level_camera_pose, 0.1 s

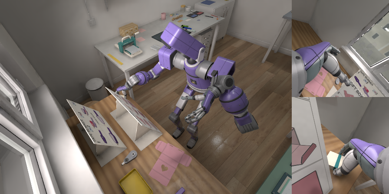R -299 979 928, -19 95 -24, -93 -10 34, 55, tips 15 9 125, 21 80 126, 4 78 126, -13 76 122. L 135 591 475, -95 31 3, 1 -9 100, 96, tips 15 12 123, 21 -106 124, 4 -106 125, -13 -107 122. Base. Camera 1001, -6 73 69, 100 9 0
R425745482481595476407490534055t500500500i500500500m500500500r500500500 L534648369405531503501491600096t500500500i500500500m500500500r500500500 B500500500

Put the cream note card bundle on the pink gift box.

R425745482481595476407490534053i500494500r500501499
